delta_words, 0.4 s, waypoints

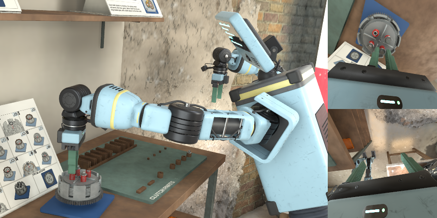R 292 411 2008, 0 100 0, 35 0 94, 100. L -222 478 1157, 0 100 0, 1 0 -100, 19. Base. Camera 602, 2 24 97, 100 -9 0

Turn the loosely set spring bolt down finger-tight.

R right 0 L ccw 9 B500500500
